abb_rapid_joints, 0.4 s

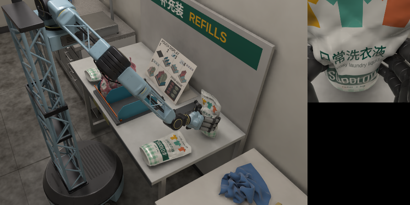R joints 87 99 34 70 81 35 -78, 610 -642 134, 92 -9 -38, -8 -100 3, 84, tips 0 -59 176, 30 51 178, 0 47 178, -30 44 178. Torso joints 922. Camera -361 -1431 1301, 44 61 -66, 81 -59 0
MoveAbsJ [86.5,98.6,33.8,70.0,81.2,34.8,-77.9], vmax, fine, tool0;
g_MoveTo 83.6;
Set_thumb [0.0,-59.5,175.5];
Set_index [30.3,50.7,178.1];
Set_middle [0.0,47.4,178.5];
Set_ring [-30.3,44.1,178.2];
Set_torso [921.7];

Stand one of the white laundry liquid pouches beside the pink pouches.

MoveAbsJ [86.3,101.8,33.8,66.2,78.8,39.0,-76.5], vmax, fine, tool0;
g_MoveTo 62.6;
Set_thumb [0.0,-43.1,175.2];
Set_index [30.3,44.5,177.8];
Set_middle [0.0,37.8,177.6];
Set_ring [-30.3,35.2,177.7];
Set_torso [922.7];
